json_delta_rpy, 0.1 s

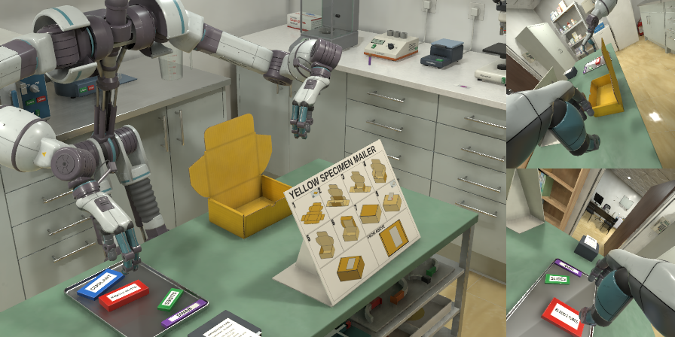R 742 -535 1013, 9 -1 -100, 99 -8 9, 62, tips 21 17 153, 30 99 154, 6 99 155. L 651 246 1081, 2 -8 -100, -32 94 -8, 44, tips 21 -26 153, 30 -90 155, 6 -90 154. Base. Camera 1962 -1329 1905, -63 65 -42, 72 69 -2

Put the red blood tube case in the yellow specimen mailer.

{"right": {"position": {"x": -6.5, "y": -1.1, "z": -2.8}, "rotation": {"roll": 0.1, "pitch": 1.5, "yaw": -0.1}}}
